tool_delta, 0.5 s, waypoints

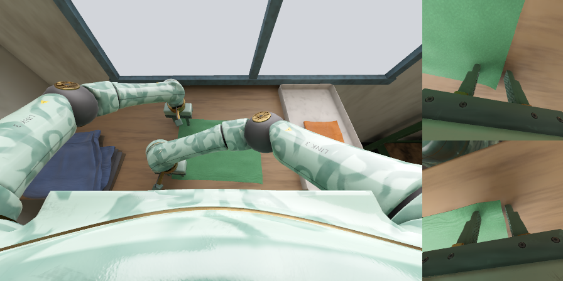R -144 632 158, 0 100 0, -100 0 4, 45. L -136 633 401, 1 100 1, -100 1 5, 44. Base. Head 0 64. Camera 1426, 0 90 44, 100 0 0

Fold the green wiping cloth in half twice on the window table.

R500493502499500499480 L501494503499501500479 B500501500
